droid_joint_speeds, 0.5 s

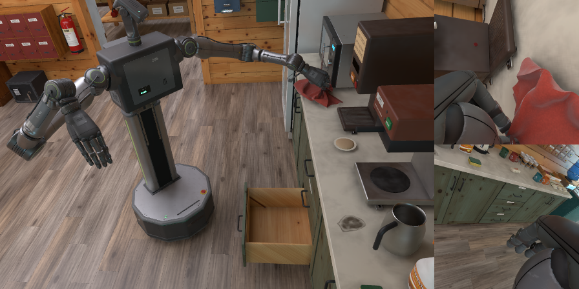R joints 46 71 117 73 -107 38, 567 -450 1247, 0 0 -100, 100 0 0, 114, tips 18 -13 147, 25 124 148, 5 125 149, -15 125 145, -33 123 122. L joints 8 68 81 34 -49 -15, 596 847 961, 8 68 -73, -99 11 0, 0, tips 17 -43 149, 20 -60 149, 7 -52 83, -11 -48 74, -25 -48 66. Torso joints 755. Camera 1554 -623 1947, -64 44 -63, 63 77 -10

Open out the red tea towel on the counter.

[0.00, 0.00, 0.00, 0.00, 0.00, 0.00, 0.00, 0.000, 0.000, 0.000, 0.000, 0.000, 0.000, 0.000, 0.000, 0.000, 0.000, 0.000, 0.000, 0.000, 0.000, 0.000, 0.03, 0.04, -0.08, 0.23, 0.00, -0.09, 1.00, 0.000, 0.000, 0.000, 0.000, 0.000, 0.000, 0.000, 0.000, 0.000, 0.000, 0.000, 0.000, 0.000, 0.000, 0.000, 0.000]
